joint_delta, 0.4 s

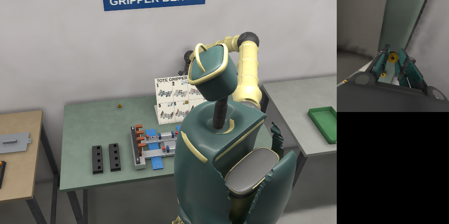R joints 110 56 30 76 115 52 -50, 765 -638 106, 1 -1 -100, 84 -55 1, 23. Torso joints 836. Base. Camera -454 759 1568, 52 -51 -68, -69 -72 2

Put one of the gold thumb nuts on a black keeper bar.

R623527491543484600515492 B500500500
